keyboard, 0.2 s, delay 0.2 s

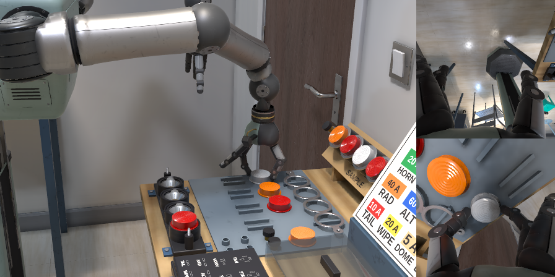R 142 623 1335, 0 100 0, -88 0 47, 50, tips 0 -35 145, 23 100 132, 0 33 147, -23 99 132. L -28 452 1605, 0 100 0, 11 0 -99, 126, tips 0 76 145, 23 -100 131, 0 -74 147, -23 -100 131. Base. Camera 646, 0 37 93, 100 -1 0

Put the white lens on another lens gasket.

R> x18 thumb 0 3 -1 index 0 -5 5 middle 0 -4 -1 ring 0 -4 4
